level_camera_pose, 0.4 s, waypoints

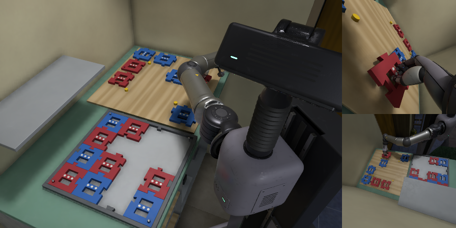R 148 780 1086, -11 99 13, -92 -15 35, 11, tips 13 32 105, 18 57 107, 3 55 108, -8 34 54. Base. Camera 1655, 0 69 73, 100 0 0
R537695521489599513408485535011t500500500i500500500m500500500r500500500 B500500500

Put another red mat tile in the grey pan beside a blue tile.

R515692516491599515415485551000t500512496i500494499m501493497r500500499
